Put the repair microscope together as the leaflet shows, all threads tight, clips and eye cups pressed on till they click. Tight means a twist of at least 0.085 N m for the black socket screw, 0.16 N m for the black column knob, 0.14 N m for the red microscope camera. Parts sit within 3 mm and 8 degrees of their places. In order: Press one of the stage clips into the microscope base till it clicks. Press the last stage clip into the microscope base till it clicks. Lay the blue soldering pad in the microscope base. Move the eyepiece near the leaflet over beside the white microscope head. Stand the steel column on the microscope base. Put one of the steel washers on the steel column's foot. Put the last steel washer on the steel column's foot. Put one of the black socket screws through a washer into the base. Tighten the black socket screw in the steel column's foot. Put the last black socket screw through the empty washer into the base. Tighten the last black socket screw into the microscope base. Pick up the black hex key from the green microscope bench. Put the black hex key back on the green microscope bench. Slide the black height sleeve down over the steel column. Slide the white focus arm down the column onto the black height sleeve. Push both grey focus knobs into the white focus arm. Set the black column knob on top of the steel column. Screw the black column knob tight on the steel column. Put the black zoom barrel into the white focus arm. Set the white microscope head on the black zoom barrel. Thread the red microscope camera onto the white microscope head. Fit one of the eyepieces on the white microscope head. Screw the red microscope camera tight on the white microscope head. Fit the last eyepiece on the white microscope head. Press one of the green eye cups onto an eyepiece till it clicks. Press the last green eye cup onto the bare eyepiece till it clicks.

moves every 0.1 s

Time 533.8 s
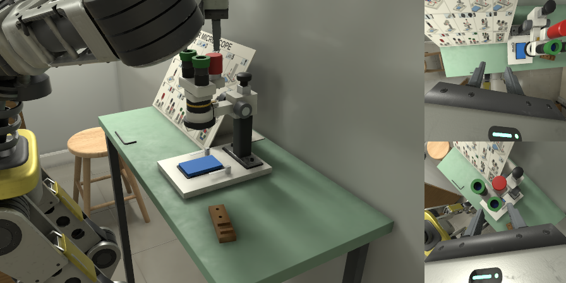C526 R493542436504587550600499494051e484513339 L459544484534594507521500402043e419497549

R503481479
R503481478
R503482478499500500500
R503484480
R503486483
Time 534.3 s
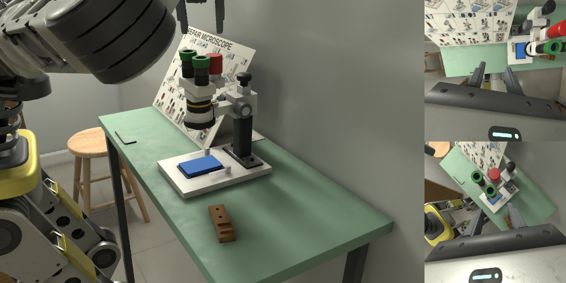C526 R495532424504587549600498494051e478514333 L459544484534594507521500402043e419497549

R502490488
R501494493
R501497497
hold
hold
